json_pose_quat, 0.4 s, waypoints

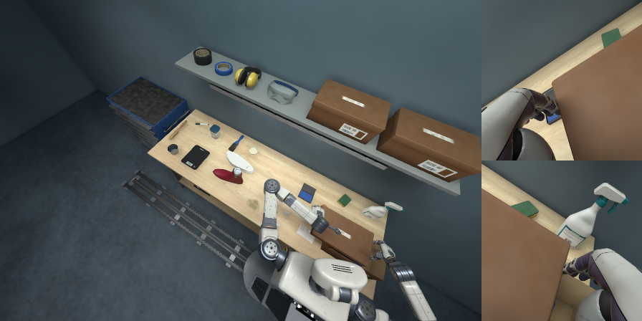R 416 -347 210, 1 8 -100, 100 -8 0, 95, tips 13 -7 123, 21 100 126, 4 106 125, -12 107 122, -28 103 103. L 423 15 207, 1 -8 -100, -100 -3 0, 96, tips 15 12 123, 20 -97 126, 4 -106 126, -13 -107 122, -28 -103 103. Base. Camera -62 363 1342, 45 22 -87, 51 -86 5
{"right": {"position": [0.416, -0.347, 0.210], "rotation": [0.027, -0.735, -0.677, -0.032], "gripper": 0.095, "thumb": [0.013, -0.007, 0.123], "index": [0.021, 0.100, 0.126], "middle": [0.004, 0.106, 0.125], "ring": [-0.012, 0.107, 0.122], "little": [-0.028, 0.103, 0.103]}, "left": {"position": [0.423, 0.015, 0.207], "rotation": [0.028, 0.717, -0.695, 0.031], "gripper": 0.096, "thumb": [0.015, 0.012, 0.123], "index": [0.020, -0.097, 0.126], "middle": [0.004, -0.106, 0.126], "ring": [-0.013, -0.107, 0.122], "little": [-0.028, -0.103, 0.103]}, "base": [0.000, 0.000, 0.000]}

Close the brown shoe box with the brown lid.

{"right": {"position": [0.415, -0.345, 0.210], "rotation": [0.028, -0.733, -0.679, -0.032], "gripper": 0.096, "thumb": [0.019, -0.008, 0.123], "index": [0.024, 0.112, 0.121], "little": [-0.028, 0.104, 0.102]}, "left": {"position": [0.423, 0.012, 0.207], "rotation": [0.031, 0.718, -0.695, 0.032], "thumb": [0.021, 0.012, 0.123], "index": [0.021, -0.096, 0.127], "middle": [0.004, -0.106, 0.125], "little": [-0.028, -0.104, 0.102]}}
